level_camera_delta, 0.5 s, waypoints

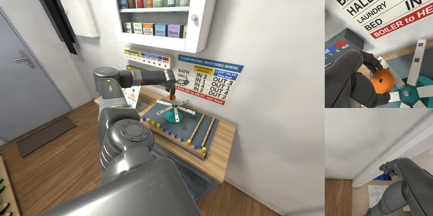R 573 27 -12, -1 100 0, 90 1 43, 96, tips 15 -12 123, 21 106 124, 4 106 125, -13 107 122, -28 104 102. L 71 454 662, 0 100 1, -21 1 -98, 51, tips 15 -14 124, 24 -79 125, 6 -79 125, -10 -42 56, -22 -41 51. Base. Head 65 40. Camera 637, 0 65 76, 100 0 0

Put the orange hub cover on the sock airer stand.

R500500501500500499500 L521508456499505500485t501482497i499509499m500509498r500500500l500499499 B500499500 E498500
